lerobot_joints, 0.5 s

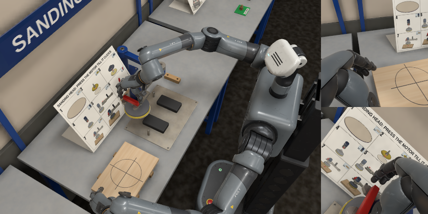R joints 96 23 -62 65 -121 85 -119, 624 118 1066, 0 0 -100, 100 -3 0, 78, tips 17 -2 124, 27 87 125, 6 98 124, -16 88 121. L joints 10 63 27 83 91 -91 2, 509 530 997, -8 -53 -84, -100 4 7, 93, tips 17 8 123, 29 -102 125, 6 -102 125, -18 -102 121. Torso joints 606. Base. Camera 193 858 2119, 22 -56 -80, -93 -37 1
{"right_j1.pos": 95.5, "right_j2.pos": 23.0, "right_j3.pos": -62.1, "right_j4.pos": 65.3, "right_j5.pos": -121.3, "right_j6.pos": 85.3, "right_j7.pos": -118.6, "right_grip.pos": 81, "right_thumb_x.pos": 17.1, "right_thumb_y.pos": -2.1, "right_thumb_z.pos": 123.8, "right_index_x.pos": 27.2, "right_index_y.pos": 87.1, "right_index_z.pos": 125.4, "right_middle_x.pos": 5.6, "right_middle_y.pos": 97.5, "right_middle_z.pos": 124.4, "right_ring_x.pos": -16.3, "right_ring_y.pos": 88.5, "right_ring_z.pos": 121.0, "left_j1.pos": 10.2, "left_j2.pos": 62.7, "left_j3.pos": 26.7, "left_j4.pos": 83.3, "left_j5.pos": 90.6, "left_j6.pos": -91.3, "left_j7.pos": 2.5, "left_grip.pos": 97, "left_thumb_x.pos": 16.9, "left_thumb_y.pos": 7.9, "left_thumb_z.pos": 123.4, "left_index_x.pos": 28.6, "left_index_y.pos": -101.6, "left_index_z.pos": 125.0, "left_middle_x.pos": 5.6, "left_middle_y.pos": -102.1, "left_middle_z.pos": 124.5, "left_ring_x.pos": -17.5, "left_ring_y.pos": -102.0, "left_ring_z.pos": 121.0, "t1.pos": 605.9, "forward.pos": 0.0, "left.pos": 0.0, "turn_left.pos": 0.0}

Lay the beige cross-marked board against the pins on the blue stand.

{"right_j1.pos": 97.8, "right_j2.pos": 25.8, "right_j3.pos": -58.2, "right_j4.pos": 75.6, "right_j5.pos": -117.7, "right_j6.pos": 89.3, "right_j7.pos": -107.6, "right_grip.pos": 95, "right_thumb_x.pos": 17.1, "right_thumb_y.pos": -8.1, "right_thumb_z.pos": 123.8, "right_index_x.pos": 28.1, "right_index_y.pos": 101.0, "right_index_z.pos": 124.5, "right_middle_x.pos": 5.6, "right_middle_y.pos": 101.4, "right_middle_z.pos": 124.5, "right_ring_x.pos": -17.1, "right_ring_y.pos": 101.4, "right_ring_z.pos": 120.9, "left_j1.pos": 28.5, "left_j2.pos": 59.5, "left_j3.pos": 16.4, "left_j4.pos": 50.4, "left_j5.pos": 91.5, "left_j6.pos": -93.2, "left_j7.pos": -12.1, "left_grip.pos": 97, "left_thumb_x.pos": 17.0, "left_thumb_y.pos": 8.1, "left_thumb_z.pos": 123.5, "left_index_x.pos": 28.9, "left_index_y.pos": -101.5, "left_index_z.pos": 125.0, "left_middle_x.pos": 5.6, "left_middle_y.pos": -102.4, "left_middle_z.pos": 124.6, "left_ring_x.pos": -18.0, "left_ring_y.pos": -102.0, "left_ring_z.pos": 121.0, "t1.pos": 605.9, "forward.pos": 0.0, "left.pos": 0.0, "turn_left.pos": 0.0}
